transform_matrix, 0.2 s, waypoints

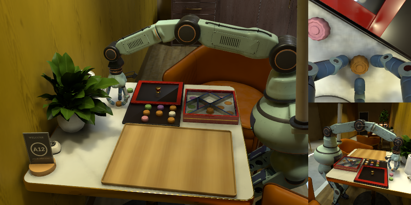R 662 17 774, 0 0 -100, -18 98 0, 39, tips 0 -28 146, 24 13 147, -24 14 146. Base. Camera 93 1235 1538, 26 -82 -50, -96 -29 -2
matrix: -0.984 -0.176 -0.001 0.662 -0.176 0.984 -0.003 0.017 0.001 -0.002 -1.000 0.774; gripper: 0.039; thumb: 0.000 -0.028 0.146; index: 0.024 0.013 0.147; middle: -0.024 0.014 0.146
base: 0.000 0.000 0.000

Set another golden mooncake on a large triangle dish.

matrix: -0.984 -0.176 0.001 0.662 -0.176 0.984 -0.003 0.017 0.000 -0.003 -1.000 0.770; index: 0.024 0.014 0.147
